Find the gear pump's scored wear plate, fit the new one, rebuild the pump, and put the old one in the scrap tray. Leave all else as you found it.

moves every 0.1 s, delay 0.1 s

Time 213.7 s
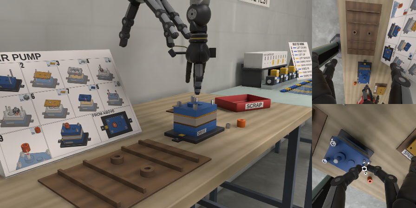C513 R537536483501600500503500600008t500487646i523604628m500513645r477603628e583414514 L496497420500600500425500567126t500576645i523397629m500426647r477397629e482406350

R502499500
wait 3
R503494500500502500500
R504489499500505500500
R506491499500510500500
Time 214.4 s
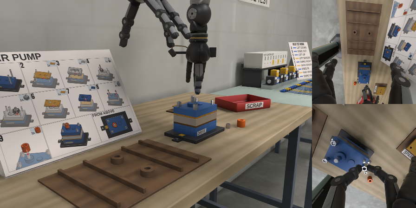C513 R537534484501600500505500600008t500487646i523604628m500513645r477603628e584413515 L496497420500600500425500567126t500576645i523397629m500426647r477397629e482406350

R510496498500515500500
R514500497500521500500
R517500495499527500500
R521500494499532500500
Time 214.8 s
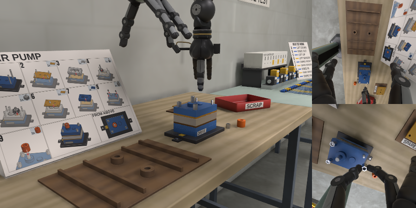C513 R541532483501600500526500596008t500487646i523604628m500513645r477603628e587413517 L496497420500600500425500567126t500576645i523397629m500426647r477397629e482406350

R523500494500537500500
R524500494501539500500
R524498494500540500500e512508509
R524498494500540500500e513507510
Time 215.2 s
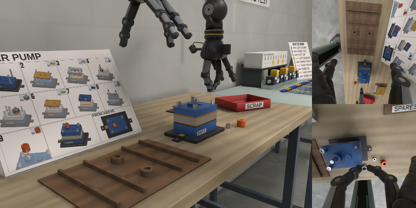C513 R551533479500600500577500564008t500487646i523604628m500513645r477603628e594418523 L496497420500600500425500567126t500576645i523397629m500426647r477397629e482406350

R524499494500541500500e512507509
R525499495500541500500
R525499494500540499500
R524499494500539499500
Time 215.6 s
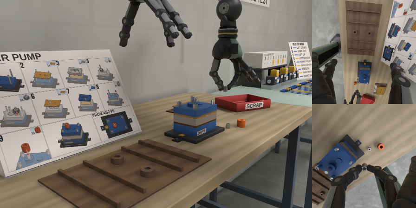C513 R560532477500600499599500514008t500487646i523604628m500513645r477603628e598421527 L496497420500600500425500567126t500576645i523397629m500426647r477397629e482405351

R522500494500536500500
R520505495500533500500
R518511495500530500500
R515520496500525500500e503517501
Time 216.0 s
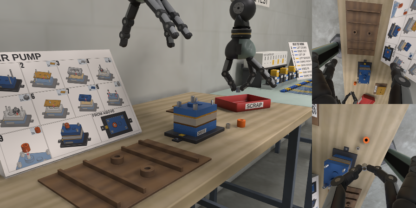C513 R570534474500600499589500455008t500487646i523604628m500513645r477603628e604428530 L496497420500600500425500567126t500576645i523397629m500426647r477397629e482405351

R512528497500519500500
R507533499500511500500
R504534500500505500500
R502531500
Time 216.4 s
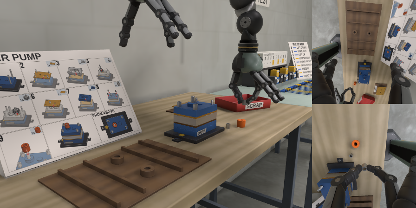C513 R573547473500600499576500435008t500487646i523604628m500513645r477603628e604438529 L496497420500600500425500567126t500576645i523397629m500426647r477397629e482406350

R501524499
R501517498
R501513499
R501509500
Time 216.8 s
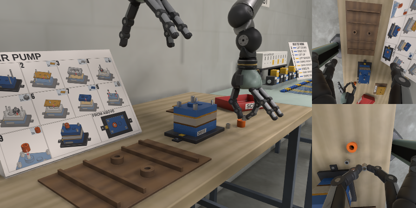C513 R573557472500600499575499434008t500487646i523604628m500513645r477603628e604444527 L496497420500600500425500567126t500576645i523397629m500426647r477397629e482406350

R501506500
R501504500
R501502500
hold
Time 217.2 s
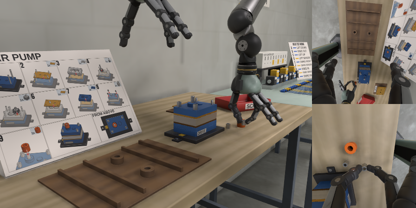C513 R573560473500600499575500434008t500487646i523604628m500513645r477603628e604446527 L496497420500600500425500567126t500576645i523397629m500426647r477397629e482406350

R502500500
hold
hold
R501504500
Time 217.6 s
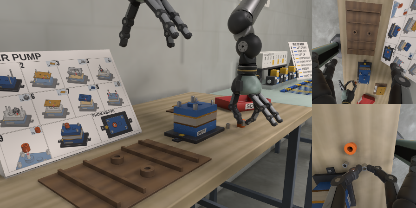C513 R574560473500600499575500434008t500487646i523604628m500513645r477603628e605446527 L496497420500600500425500567126t500576645i523397629m500426647r477397629e482406350

R500509501
R501509501
R501507500e498502499
R501505500
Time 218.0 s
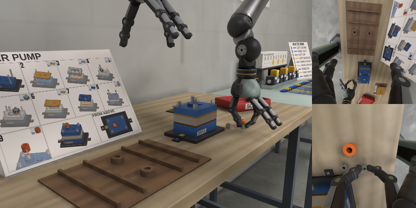C513 R573563473500600499575499434008t500487646i523604628m500513645r477603628e604448526 L496497420500600500425500567126t500576645i523397629m500426647r477397629e482406350

R501503500
R501502500
R501501500
hold
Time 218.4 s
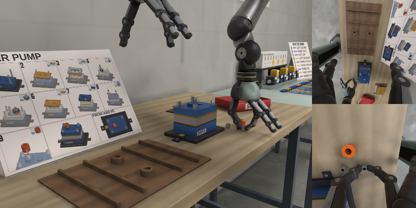C513 R573565473500600499575500434008t500487646i523604628m500513645r477603628e604449526 L496497420500600500425500567126t500576645i523397629m500426647r477397629e482406350

hold
Rt500500499m500495498 Lt500497500m500504500
Rt500499500m500499500 Lt500493500m500507500
R501500500m500501500 Lt500490500m500509500
Lt500490500m500510500
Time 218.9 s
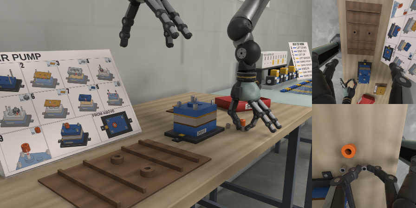C513 R573565473500600499575500434010t500486646i523604628m500514646r477603628e604449526 L496497420500600500425500567121t500571645i523397629m500432647r477397629e482406350

Rt500499500m500501500 Lt500491500m500510500
Rm500501500 Lt500492500m500511500
Rt500495500m500505500 Lt500494500m500511500
Rt500492499i500499501m500508500 Lt500494499m500511500
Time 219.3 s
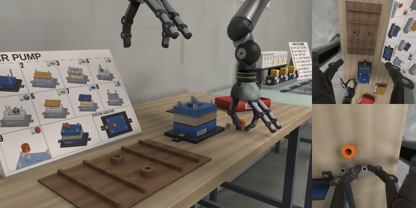C513 R573565473500600499575500434012t500485646i523604628m500515646r477603628e604449526 L496497420500600500425500567100t500561646i523397629m500443647r477397629e482406350

Rm500507501 Lt500494499m500511500
Rt500496499m500503501r500499501 Lt500493500m500511500
Lt500492500m500511500
Rm500498500 Lt500491500m500512500
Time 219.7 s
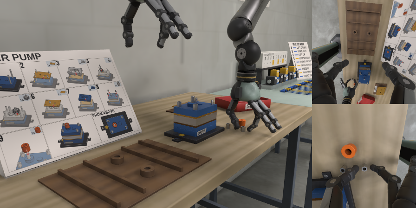C513 R573565473500600499575500434026t500478646i523603629m500522647r477603629e604449526 L496497420500600500425500567078t500553645i523397629m500458647r477397629e482406350

Lt500491500m500512500
Rm500498500 Lt500491500m500512500
Lt500491500m500512500
Lt500491500m500506500
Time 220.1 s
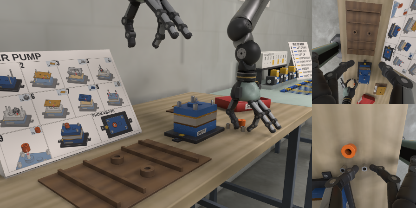C513 R573565473500600499575500434025t500478645i523603629m500520646r477602629e604449526 L496497420500600500425500567054t500544645i523397629m500472647r477397629e482406350

Lt500490500m500506500
Lt500489500
Lt500488500
Lt500488500
